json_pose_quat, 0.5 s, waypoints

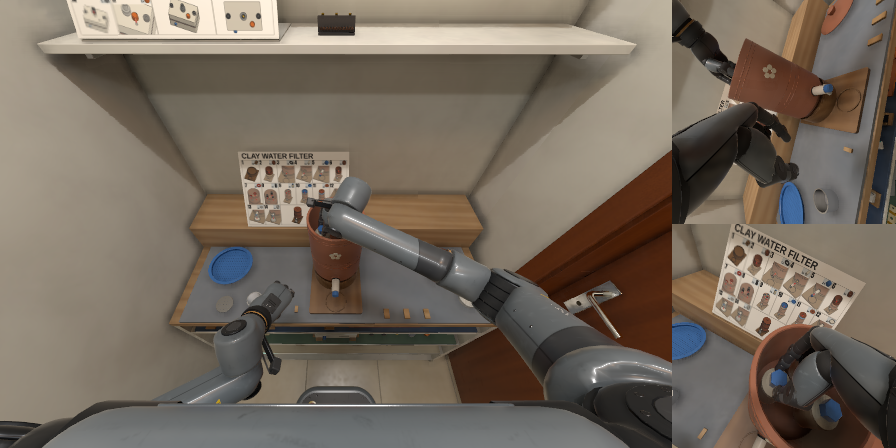R 572 39 333, -17 28 -95, 99 7 -16, 10, tips 14 25 123, 25 59 126, 6 44 69, -13 40 61. L 365 165 253, 34 30 -89, -81 58 -11, 20, tips 17 -21 124, 26 -72 125, 6 -44 74, -13 -40 66. Base. Head 0 50. Camera 128 1 876, 64 0 -77, 0 -100 0
{"right": {"position": [0.572, 0.039, 0.333], "rotation": [0.158, -0.681, -0.714, -0.042], "gripper": 0.010, "thumb": [0.014, 0.025, 0.123], "index": [0.025, 0.059, 0.126], "middle": [0.006, 0.044, 0.069], "ring": [-0.013, 0.040, 0.061]}, "left": {"position": [0.365, 0.165, 0.253], "rotation": [0.229, -0.458, 0.857, 0.055], "gripper": 0.020, "thumb": [0.017, -0.021, 0.124], "index": [0.026, -0.072, 0.125], "middle": [0.006, -0.044, 0.074], "ring": [-0.013, -0.040, 0.066]}, "base": [0.000, 0.000, 0.000], "head": [0.000, 0.873]}

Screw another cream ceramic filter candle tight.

{"right": {"position": [0.568, 0.037, 0.330], "rotation": [0.151, -0.796, -0.582, -0.066], "gripper": 0.000, "thumb": [0.019, 0.043, 0.119], "index": [0.023, 0.037, 0.117], "middle": [0.006, 0.044, 0.065], "ring": [-0.013, 0.041, 0.058]}, "left": {"ring": [-0.013, -0.041, 0.066]}, "head": [0.003, 0.872]}
